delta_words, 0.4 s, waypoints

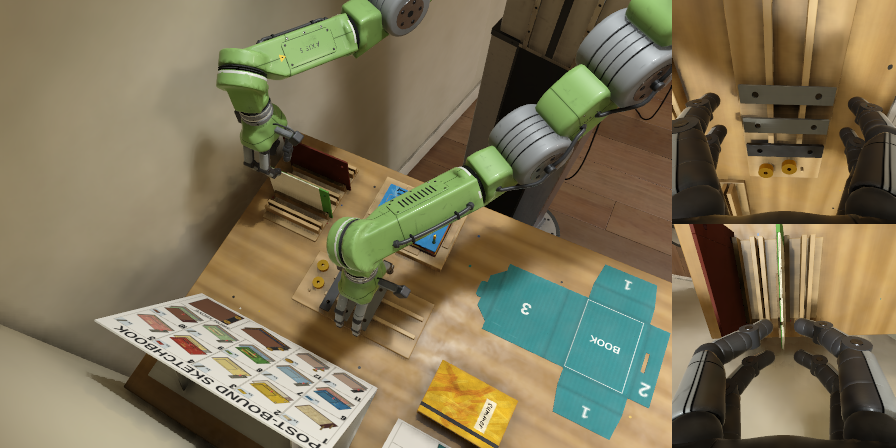R -207 863 591, 0 100 0, -49 0 -87, 20, tips 19 -18 146, 18 18 147, -18 18 146, -18 -18 147. L -33 974 334, 1 100 1, -49 1 -87, 126, tips 18 71 147, 18 -71 147, -18 -71 147, -18 71 147. Base. Camera 1014, -8 89 45, 100 9 0

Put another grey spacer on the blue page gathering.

R right 1 tipaway 0t500500500i500501500m500500500r500500500 L down 6 away 1 tipaway 0t500498500i500501500m500501500r500500500 B500500500
